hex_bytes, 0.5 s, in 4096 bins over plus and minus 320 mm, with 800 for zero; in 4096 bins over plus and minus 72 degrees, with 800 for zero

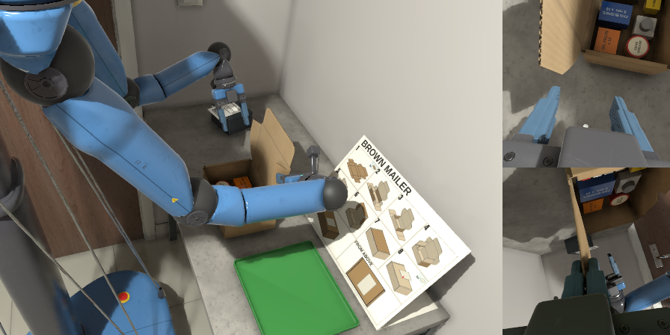R 154 752 810, -38 53 76, -92 -11 -38, 8. L 17 767 1068, 29 88 -38, -92 15 -37, 64. Base. Camera 1726, 6 66 75, 100 -9 0

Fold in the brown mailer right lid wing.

8017FD8028067FC805FF780061080B827873811510800800800
